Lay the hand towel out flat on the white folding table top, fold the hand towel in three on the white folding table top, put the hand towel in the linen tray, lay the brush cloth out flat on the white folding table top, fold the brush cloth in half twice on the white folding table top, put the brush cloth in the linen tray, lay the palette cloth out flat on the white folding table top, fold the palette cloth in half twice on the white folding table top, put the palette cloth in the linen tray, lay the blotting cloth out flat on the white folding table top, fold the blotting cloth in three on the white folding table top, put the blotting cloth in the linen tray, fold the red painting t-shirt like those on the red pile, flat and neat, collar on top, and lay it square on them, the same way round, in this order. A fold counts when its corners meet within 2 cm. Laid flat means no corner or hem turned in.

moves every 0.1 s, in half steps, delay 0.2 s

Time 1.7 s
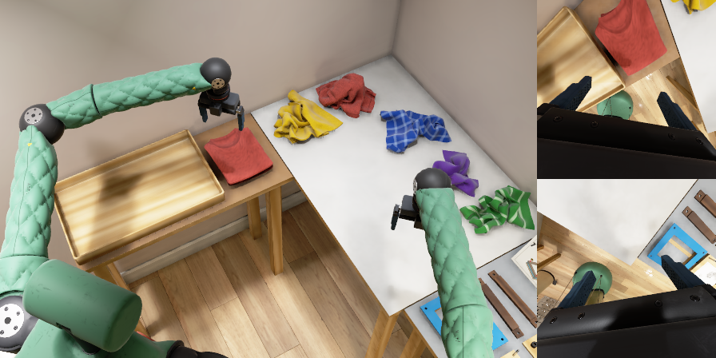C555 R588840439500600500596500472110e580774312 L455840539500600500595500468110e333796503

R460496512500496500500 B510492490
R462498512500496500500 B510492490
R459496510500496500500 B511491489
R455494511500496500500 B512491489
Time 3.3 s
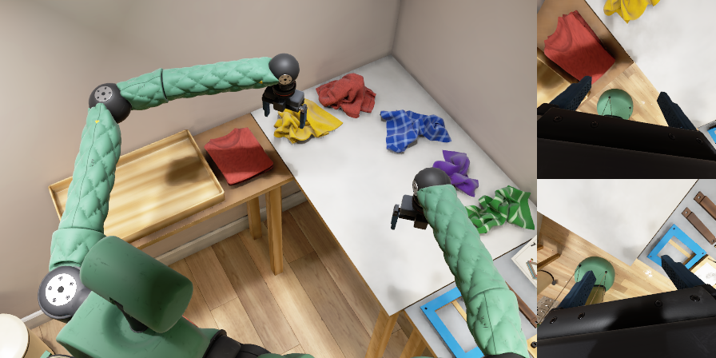C555 R588839439500600500596500472110e593759314 L503840541500600500590500456110e378795522

R450498513 B514489487
R446496514500496500500 B514488487
R444494517500494500500 B514488486
R448498516501494502500 B514489486
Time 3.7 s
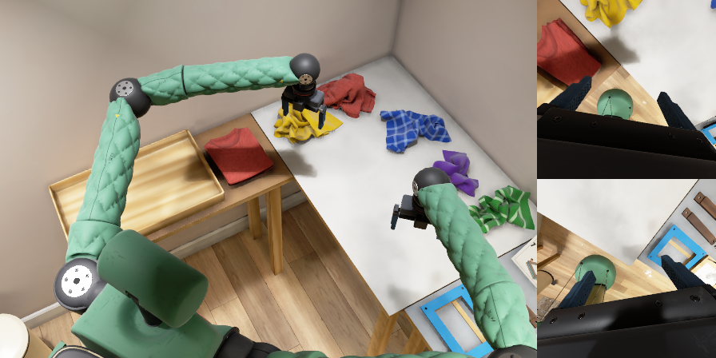C555 R588840439500600500596500472110e597755316 L518840541500600500588500452110e392795526

R448496516501494502500 B514489486
R448496516500494500500 B513489487
R448496516500494500500 B513489487
R448494516 B514489487
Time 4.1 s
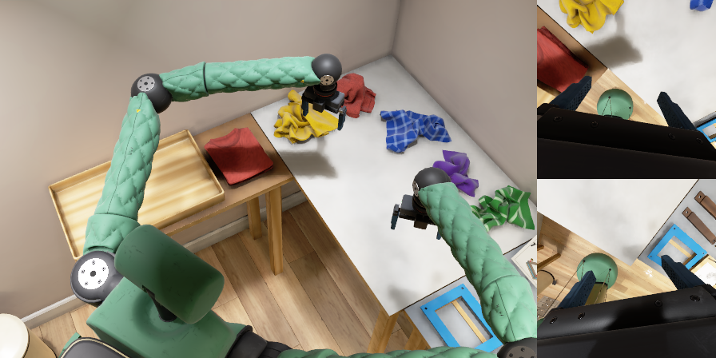C555 R588839439500600500596500472110e601750317 L533840540500600500586500449110e407795530

R452496514500496500500 B514489487
R450498515500494500500 B513489487
R452498514500494500500 B512490488
R450496513502494499500 B513490488
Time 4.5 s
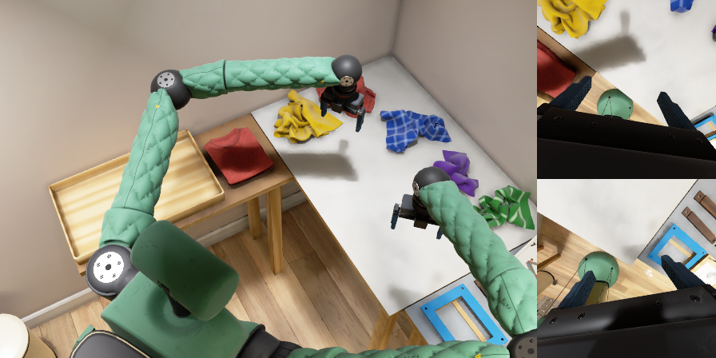C555 R589839440500600500596500472110e605746319 L547840538500600500584500445110e421795533

R450494515 B513490488
R452496514501496502500 B512490488
R456498513501494502500 B512490488
R456498513500494500500 B512490488
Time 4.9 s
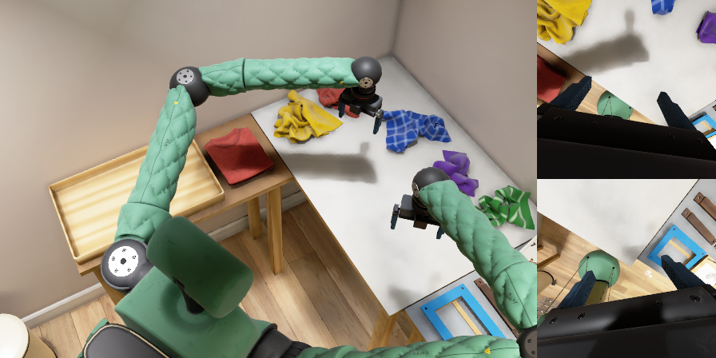C555 R588839440500600500596500472110e608742321 L560840536500600500582500442110e434795536

R458498513 B511491489
R458496513500496500500 B511491489
R456494513 B511491490
R462498512500496500500 B510492491
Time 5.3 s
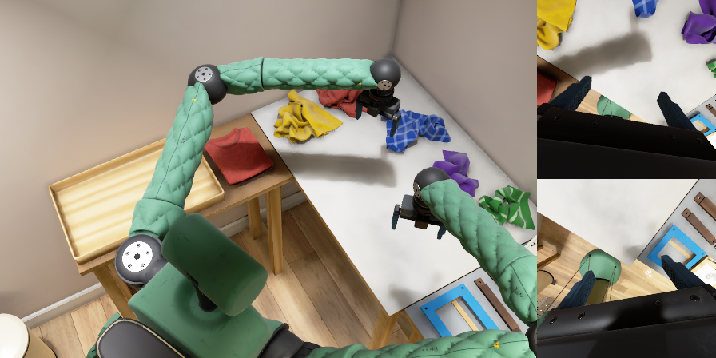C555 R589840439500600500596500472110e611739323 L573840533500600500580500440110e446795538

R464498511500496500500 B509492491
R466496510500496500500 B509493491
R466496510500496500500 B509493491
R467496510 B509493492
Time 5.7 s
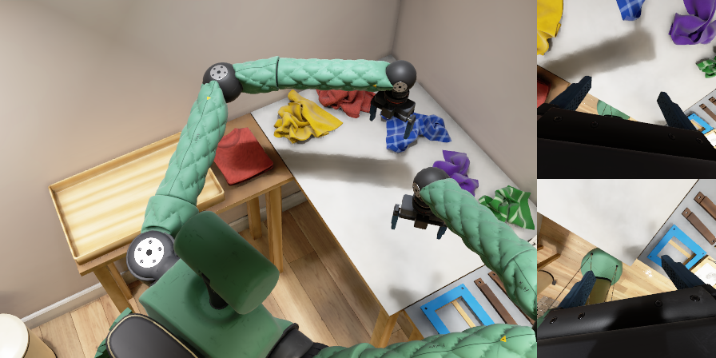C555 R589840440500600500596500472110e614736325 L583840531500600500578500437110e457795539

R471498509500498500500 B508494493
R471498509500496500500 B507494493
R473496506 B506495493
R476496505 B506495494
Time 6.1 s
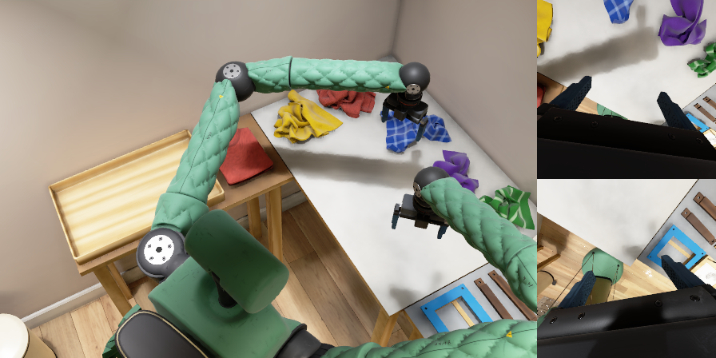C555 R589839440500600500596500472110e616733327 L592840529500600500576500436110e465795540

R477496507500498500500 B506495495
R481498508e508508527 L498498501 B505496496
R483498505 B504497496
R483496505500498500500 B504497496
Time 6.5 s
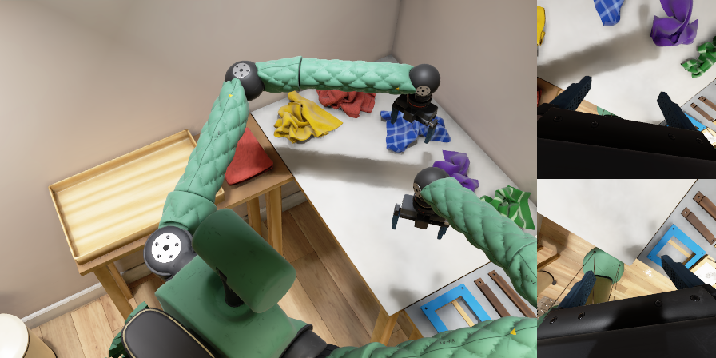C555 R589839439500600500596500472110e617731328 L598840527500600500575500434110e472795540

R484496503 B503497497
R488496502 B502498497
R490498501 B502499498
R492496502
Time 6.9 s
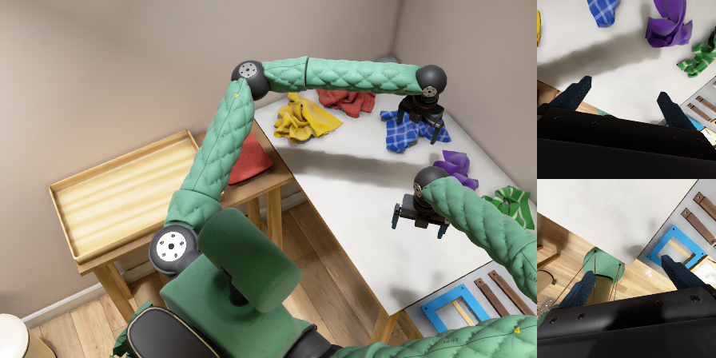C555 R589839440500600500596500472110e619731328 L602840526500600500575500433110e476795540

hold
hold
R496498499
hold
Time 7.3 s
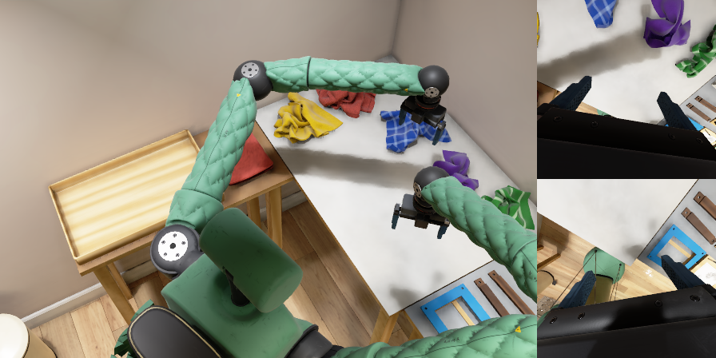C555 R589839440500600500596500472110e619731329 L603840526500600500574500433110e477795540

hold
hold
L473508529500492500494
L450518557500486500488
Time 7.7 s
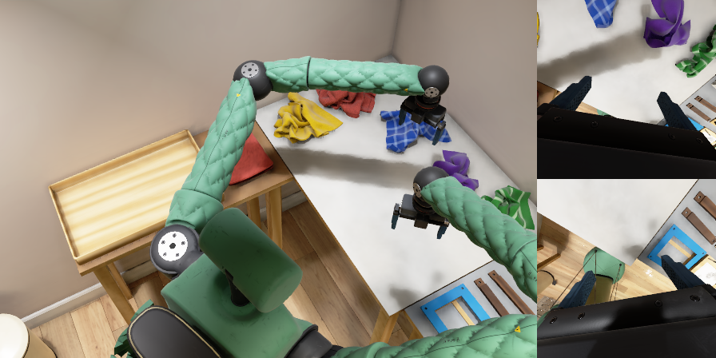C555 R589839440500600500596500472110e619731329 L603840525500600500574500433110e477795540

L436524572500482500500
L436524572500482500492
L438524571500482500500
L440524570500484500494e450520515
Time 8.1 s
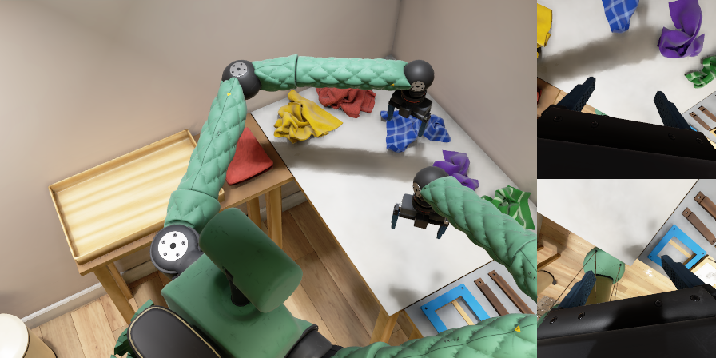C555 R588839440500600500596500472110e619731329 L593844537500600500581500441092e469798544

L438524571500484500500
L437522567500482500494
L437522569500482500500
L439522568500482500494
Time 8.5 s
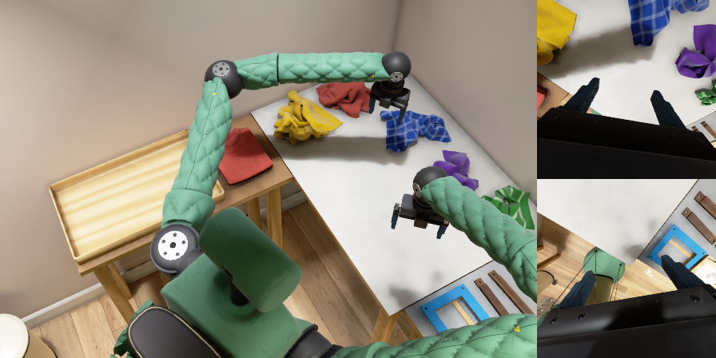C555 R589839440500600500596500472110e619731329 L581850552500600500587500451080e456801548

L441524568500484500500e462518507
L444526565502484499494
L444528563502482499500
L445538560500482500492
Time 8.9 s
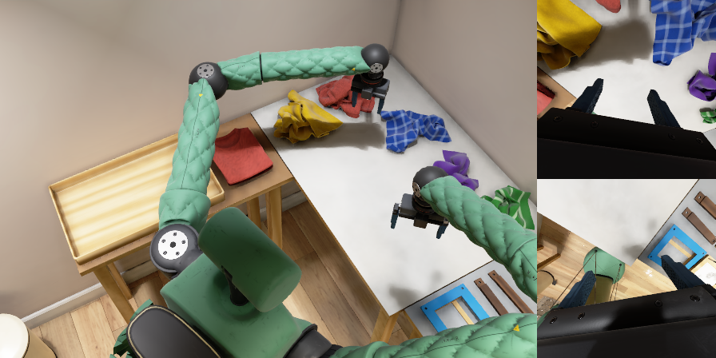C555 R588839440500600500596500472110e619731329 L568856567500600499593499463068e444805550

L448546557500484500500
L450554555500484500493
L452560554500484500500
L454562554500484500493e486528502
